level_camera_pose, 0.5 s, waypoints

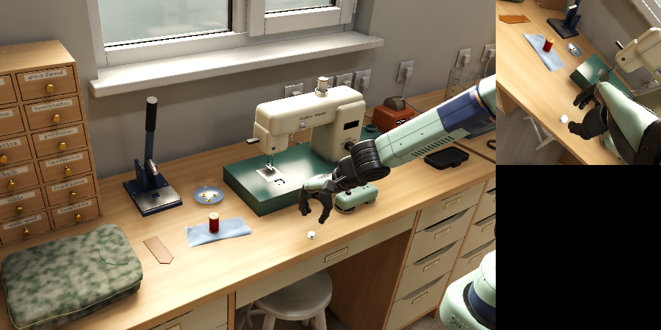R 193 695 886, 0 100 0, -69 0 72, 33, tips 15 23 125, 24 71 125, 6 71 125, -10 40 66, -21 39 60. Camera 771, 2 53 85, 100 -3 0
R548674472500600500431500572033t500500500i500500500m500500500r500500500l500500500

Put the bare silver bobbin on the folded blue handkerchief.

R548689472500600500431500572034t500499500i500500501m500499499l500500499
